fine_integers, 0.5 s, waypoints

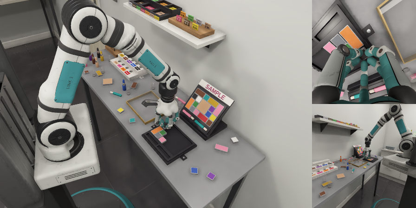R 495 86 39, -2 -1 -100, 96 27 -2, 18, tips 0 -18 145, 16 -5 146, 9 14 144, -9 14 144, -17 -5 146. Base. Camera 198 -593 826, 25 70 -67, 94 -34 0
49471,8613,3877,-18942,-24982,294,1791,0,-1769,14457,1646,-541,14569,878,1387,14423,-916,1403,14424,-1715,-513,14581,0,0,0

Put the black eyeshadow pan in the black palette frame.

49047,8784,3502,-18946,-24985,291,2957,0,-2426,14698,2245,-732,14638,1360,1879,14656,-1373,1898,14638,-2240,-727,14668,0,-5,0
